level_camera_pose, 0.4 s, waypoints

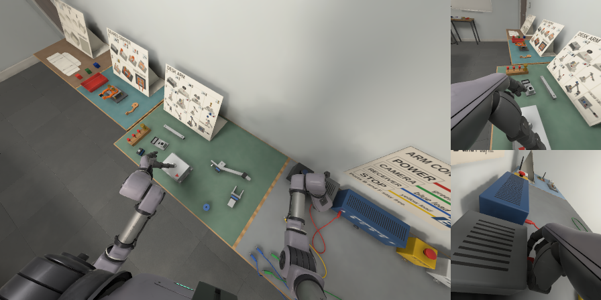R 476 822 86, 13 98 15, 57 5 -82, 0, tips 12 38 106, 22 55 109, 5 46 62, -12 44 56, -28 40 51. L -293 663 245, 43 79 43, 82 -15 -55, 96, tips 15 12 123, 26 -105 124, 5 -106 125, -16 -106 122, -40 -102 103. Base. Head 17 66. Camera 1655, 0 91 41, 100 0 0
R619705272513598515557505418000t500500500i500500500m500500500r500500500l500500500 L427666311543579543582485445096t500500500i500500500m500500500r500500500l500500500 B500500500 E500500

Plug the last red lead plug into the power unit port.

R619705272513598516558506419000i500499500m500499500l500501499 L427665312543579543582485445096
